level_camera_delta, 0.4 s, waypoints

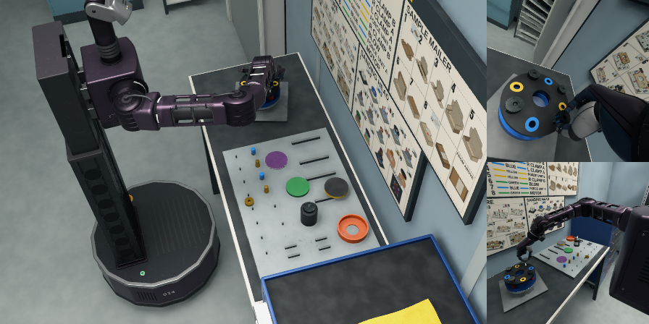R -3 1437 1483, -3 100 2, 37 -1 93, 11, tips 13 24 104, 13 56 105, 6 38 52, -9 36 47, -18 35 42. Base. Camera 1577, -5 78 62, 100 7 0

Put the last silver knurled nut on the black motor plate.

R500502503500500499489t500509497i500491497m500500500r500500500l500500500 B500500500
